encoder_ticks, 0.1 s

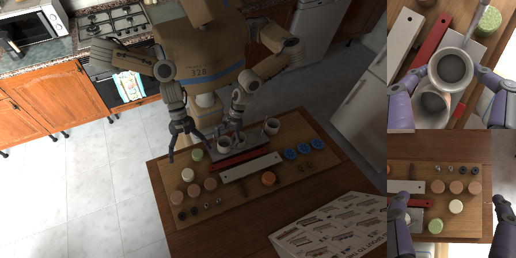R joints 142 30 -125 112 -61 6 -102, 488 -250 258, 54 0 -84, 0 -100 0, 126, tips 0 -74 146, 0 74 147. L joints 105 0 -107 95 -49 -4 -144, 405 -64 94, 24 -40 -88, -87 -50 0, 60, tips 0 38 146, 0 -39 147. Torso joints 524. Base. Camera 868 -324 963, -55 14 -82, 35 94 -7
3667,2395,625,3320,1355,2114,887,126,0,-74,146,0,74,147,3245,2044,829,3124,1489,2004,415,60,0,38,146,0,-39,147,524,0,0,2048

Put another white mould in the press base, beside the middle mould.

3667,2395,625,3320,1355,2114,887,126,0,-74,146,0,74,147,3237,2044,824,3124,1494,1996,412,45,0,21,143,0,-17,142,524,0,0,2048
